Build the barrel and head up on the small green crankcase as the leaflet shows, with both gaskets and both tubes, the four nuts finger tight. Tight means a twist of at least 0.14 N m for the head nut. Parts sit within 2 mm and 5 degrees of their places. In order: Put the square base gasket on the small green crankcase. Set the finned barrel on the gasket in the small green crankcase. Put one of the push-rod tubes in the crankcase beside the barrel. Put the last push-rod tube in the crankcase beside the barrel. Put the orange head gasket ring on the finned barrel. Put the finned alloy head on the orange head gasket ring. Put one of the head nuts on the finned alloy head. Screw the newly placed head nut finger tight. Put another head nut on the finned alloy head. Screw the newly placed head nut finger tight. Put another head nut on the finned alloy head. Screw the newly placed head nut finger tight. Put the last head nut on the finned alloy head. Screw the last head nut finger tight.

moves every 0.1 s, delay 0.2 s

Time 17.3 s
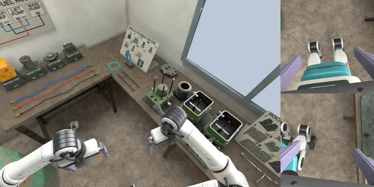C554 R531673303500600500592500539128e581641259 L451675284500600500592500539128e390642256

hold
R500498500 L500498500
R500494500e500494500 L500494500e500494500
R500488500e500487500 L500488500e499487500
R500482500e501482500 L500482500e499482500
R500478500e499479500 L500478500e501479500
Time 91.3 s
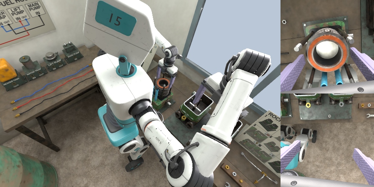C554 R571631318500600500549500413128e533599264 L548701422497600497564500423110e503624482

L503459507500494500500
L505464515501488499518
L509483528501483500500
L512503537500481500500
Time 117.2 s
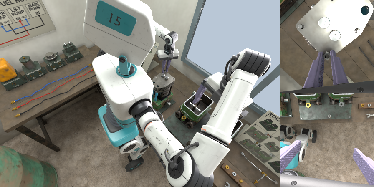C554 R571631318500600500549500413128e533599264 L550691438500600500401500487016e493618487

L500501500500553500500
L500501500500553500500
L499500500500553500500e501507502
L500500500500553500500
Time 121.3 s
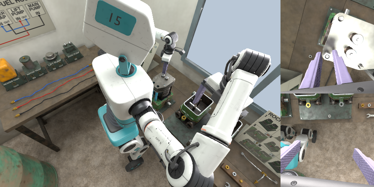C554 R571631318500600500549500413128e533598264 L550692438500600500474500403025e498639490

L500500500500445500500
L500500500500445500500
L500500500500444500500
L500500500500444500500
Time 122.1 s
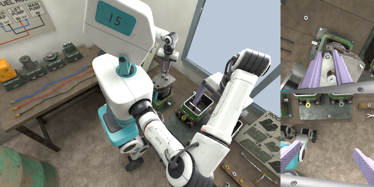C554 R571631318500600500549500413128e533599264 L550692438500600500599500484025e496633490

L500500500500445500500
L500500500500445500500
L500500500500444499500e497490499
L500500500500444500500
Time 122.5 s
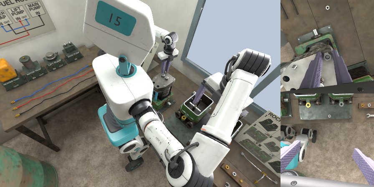C554 R571631318500600500549500413128e533599264 L550692438500600500578500562025e496631490

L500500500500445500500
L500500500500445500500
L500500500500445500500
L500500500500445500500
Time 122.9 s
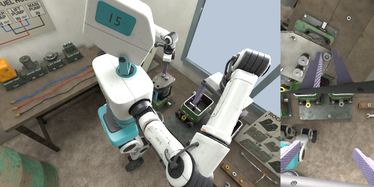C554 R571631318500600500549500413128e533599264 L550692438500600500495500600025e495627489

L500500500500445500500e498489497
L500500500500445500500
L500499500500445500500
L500500500500444500500
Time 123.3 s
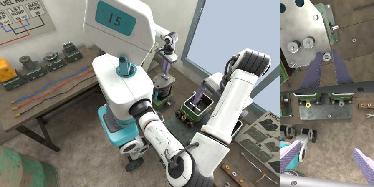C554 R571631318500600500549500413128e533599264 L550692438500600500430500571025e494623489

L500500500500446500475
L500500500500456500500
L500500500500468500500
L500500500500483500500
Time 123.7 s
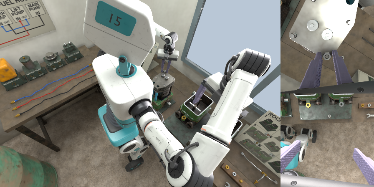C554 R571631318500600500549500413128e533599264 L550692438500600500400500497025e493620488

hold
hold
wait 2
L500500500500522500500e501500500
L500500500500545500500
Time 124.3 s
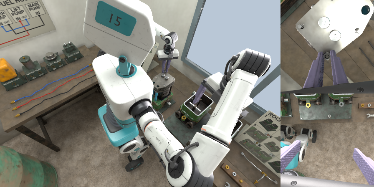C554 R571631318500600500549500413128e533599264 L550692438500600500401500487016e493619488

L500500500500553500500
L499500500500553500500
L499500500501553500500
L499500500501553500500
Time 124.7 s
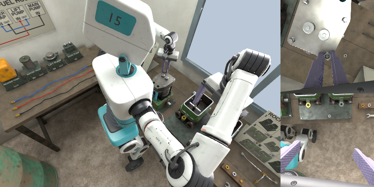C554 R571631318500600500549500413128e533598264 L550692438500600500418500557016e494623489

L499500500500553500500
L499500500500553501500e501505501
L499500500500553501500
L499500500500553500500
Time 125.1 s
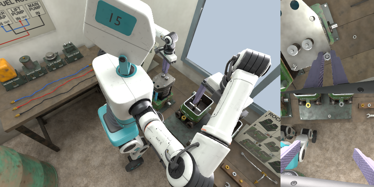C554 R571631318500600500549500413128e533599264 L550692438500600500474500596016e495626489

L499500500500554500500
L499500500500554500500
L499500501500553500500
L499500501500553500500
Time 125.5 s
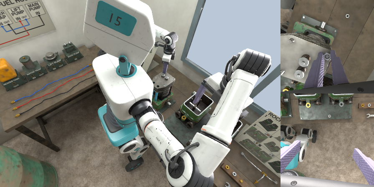C554 R571631318500600500549500413128e533599264 L550692438500600500552500586016e495630490

L499500501500553500500e501504500
L499500501500553500500
L499500501501553500500
L500500501501553500500
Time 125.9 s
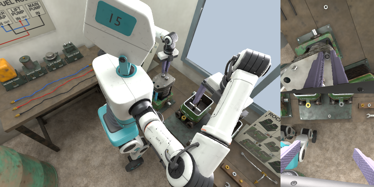C554 R571631318500600500549500413128e533599264 L550692438500600500598500522016e496633490

L500500501500553500500
L500500501500553500500e501503500
L500500501501553500500
L500500501501553500500
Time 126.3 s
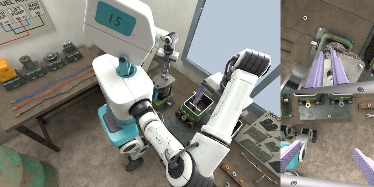C554 R571631318500600500549500413128e533599264 L550692438500600499584500445016e496635491

L500500501500554500500
L500500501500554500500
L500500501500553500500
L500500500500549500514e501503500
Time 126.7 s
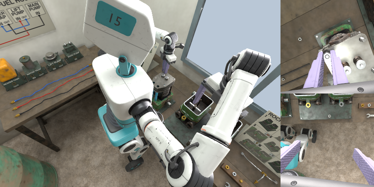C554 R571631318500600500549500413128e533599264 L550692438500600500508500400016e497638491

L500500500500531500509
L500500500500511500500
hold
hold
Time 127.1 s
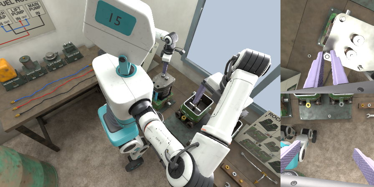C554 R571631318500600500549500413128e533598264 L550692438500600500462500408016e497639491

hold
hold
hold
L500500500500477500500
L500500500500454500500
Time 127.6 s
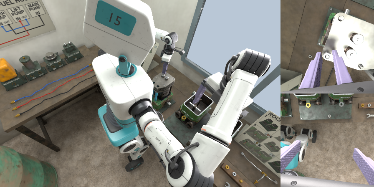C554 R571631318500600500549500413128e533598264 L550692438500600500462500408025e497639490

L500500500500445500500
L500500500500445500500e498492500
L500500500500445500500
L500500500500444500500
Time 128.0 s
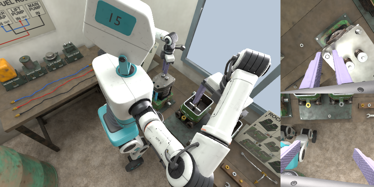C554 R571631318500600500549500413128e533598264 L550693438500600500535500406025e497637491

L500500500500444500500
L500500500500445500500
L500500500500445500500e499493499
L500500500500445500500
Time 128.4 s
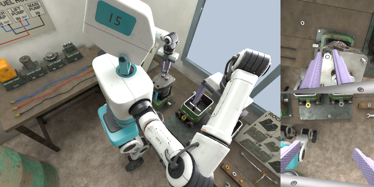C554 R571631318500600500549500413128e533598264 L550693438500600500593500464025e496635490

L500500500500445500500
L500500500500445500500e497491500
L500499500500445500500
L500499500500444500500
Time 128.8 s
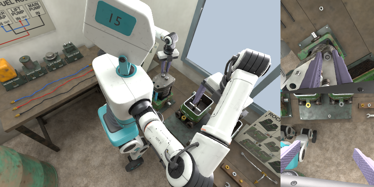C554 R571631318500600500549500413128e533598264 L550693438500600500589500545025e496631490

L500500500500444500500
L500500500500445499500
L500500500500445499500
L500500500500445500500e498490498
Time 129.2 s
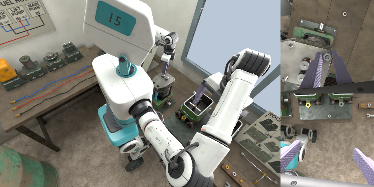C554 R571631318500600500549500413128e533598264 L550692438500600500516500599025e495629490

L500500500500445500500
L500500500500445500500
L500500500500445500500
L501500500500444500500
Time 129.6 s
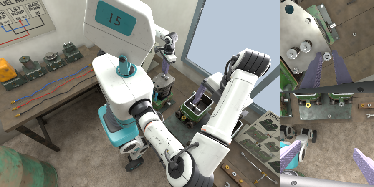C554 R571631318500600500549500413128e533599264 L550693438500600500446500584025e494625489

L500500500500444500500e497488497
L500500500500447500475
L499500500500457500500
L500500500500468500500
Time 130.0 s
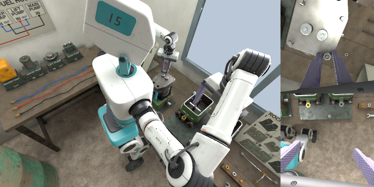C554 R571631318500600500549500413128e533599264 L550692438500600500402500517025e493620488

L500500500500483500500
L500500500500494500500
hold
hold
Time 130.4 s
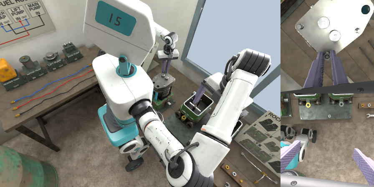C554 R571631318500600500549500413128e533599264 L550693438500600500401500487016e493619487

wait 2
L500500500500523500500
L500500500500545500500
L500500500500553500500
L499500500500553500500
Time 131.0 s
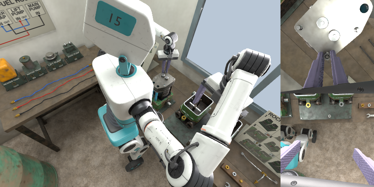C554 R571631318500600500549500413128e533599264 L550693438500600500402500520016e493621488

L499500500500553500500e501506502
L499500500500553500500
L499500500500553500500
L499500500500553500500
